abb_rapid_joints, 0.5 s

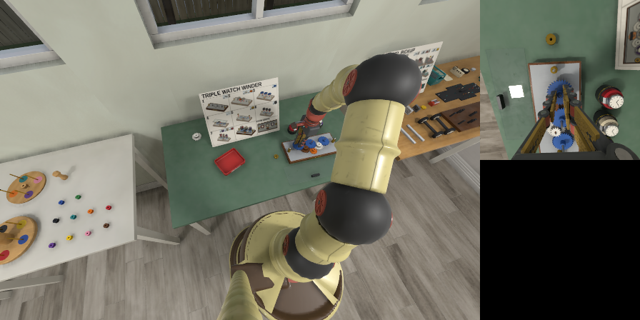R joints 20 16 36 91 0 36 61, 547 -188 76, 0 0 -100, 99 15 0, 13. Torso joints 254. Base. Camera 43 183 887, 47 -4 -88, -9 -100 0
MoveAbsJ [20.2,16.4,35.8,91.3,0.3,36.2,61.2], vmax, fine, tool0;
g_MoveTo 13.5;
Set_torso [253.8];
Set_base [0.0,0.0,0.0];

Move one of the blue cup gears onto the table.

MoveAbsJ [20.3,15.3,35.4,91.8,0.2,37.3,61.3], vmax, fine, tool0;
g_MoveTo 8.8;
